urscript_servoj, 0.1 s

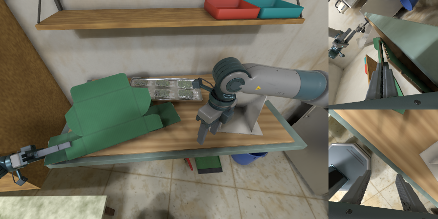R joints 82 41 -78 133 -90 99 54, 440 -160 978, 0 0 -100, 61 -79 0, 61. L joints -14 51 7 85 146 -76 131, 461 415 877, 39 -92 0, 56 23 -80, 2. Torso joints 710. Base. Head 0 46. Camera 134 1 1436, 69 0 -72, 0 -100 0
servoj([1.4353, 0.7093, -1.3619, 2.3197, -1.5677, 1.7253, 0.9439]) # right
rq_move(134) # right
servoj([-0.2395, 0.8976, 0.1300, 1.4841, 2.5469, -1.3244, 2.2936]) # left
rq_move(251) # left
set_torso([0.710])
set_base([0.000, 0.000, 0.0000])
set_head([-0.0015, 0.8017])

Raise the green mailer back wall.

servoj([1.4351, 0.7091, -1.3621, 2.3213, -1.5682, 1.7254, 0.9453]) # right
servoj([-0.2461, 0.8920, 0.1382, 1.4882, 2.5395, -1.3286, 2.2699]) # left
rq_move(254) # left
set_base([0.000, 0.000, 0.0005])
